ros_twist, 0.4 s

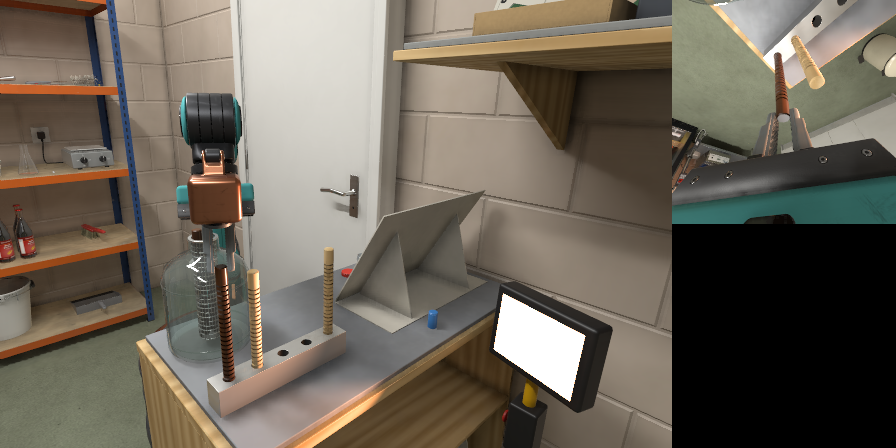R 787 -344 269, 31 -15 -94, 43 90 0, 18. Camera 1347 -599 517, -72 63 -29, 65 76 1

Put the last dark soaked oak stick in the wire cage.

twist: {linear: {x: 0.000, y: -0.001, z: 0.068}, angular: {x: 0.00, y: 0.00, z: 0.00}}
gripper: {position: 0.009}
